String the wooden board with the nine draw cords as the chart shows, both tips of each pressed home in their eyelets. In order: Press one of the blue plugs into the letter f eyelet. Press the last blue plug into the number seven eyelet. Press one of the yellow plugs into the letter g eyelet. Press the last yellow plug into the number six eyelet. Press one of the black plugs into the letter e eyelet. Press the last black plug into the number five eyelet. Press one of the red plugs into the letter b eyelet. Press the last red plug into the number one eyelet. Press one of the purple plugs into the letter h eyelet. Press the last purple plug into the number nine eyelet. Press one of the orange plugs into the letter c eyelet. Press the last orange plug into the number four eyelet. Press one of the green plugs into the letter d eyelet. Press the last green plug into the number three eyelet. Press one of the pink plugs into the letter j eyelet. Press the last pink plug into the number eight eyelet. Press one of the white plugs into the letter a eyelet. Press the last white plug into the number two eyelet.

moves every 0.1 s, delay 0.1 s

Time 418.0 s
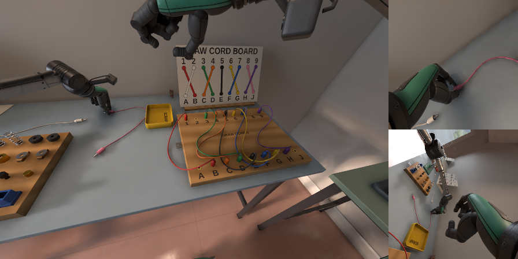C543 R484514322462579548408467480013t517527607i517567607m507544574r490540566l479539560e600514286 L407587370501600500528500404000t515465624i516443626m507456569r490459561l479460555e394529264

L500498499m500500497r500499497l500500498
L500494499
L502486498501501499500m500500497r500499498l500499498
L506479496502503498500
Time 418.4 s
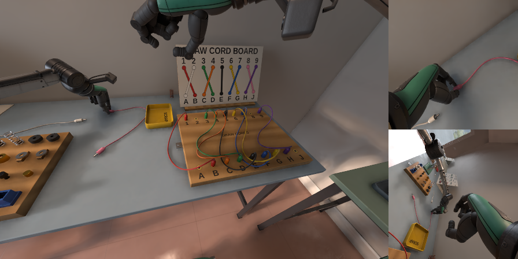C543 R484514322462579548408467480013t517527607i517567607m507544574r490540566l479539560e600514286 L408585370501600500527500404000t515465624i516443626m507456566r490459558l479460553e394529263

L513474492504506495500
L521471488506509491500m500499499r500499499l500499499
L528470483508512487500
L533470480510515485500
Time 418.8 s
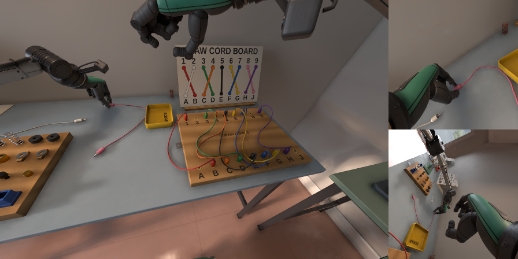C543 R484514322461579548408467480013t517527607i517567607m507544574r490540566l479539560e600514286 L415574366511599507517505402001t515465624i516443626m507456563r490458557l478458551e389527258

L534470479510516484500e483502476
L535470479510516484500e486502478
L535470480510516484500
L535471480510516484500
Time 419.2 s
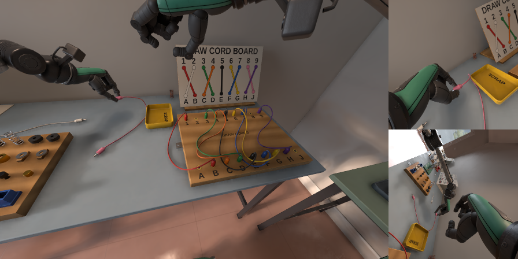C543 R484514322461579548408467480013t517527607i517567607m507544574r490540566l479539560e600514286 L431561358535592517497519402001t515465624i516443626m507455563r490458556l478458551e382528248

L535471480510516483500
R500500500 L536471480511517483500
R499501502 L536472481511517483500
R498503504 L536472481510516484500
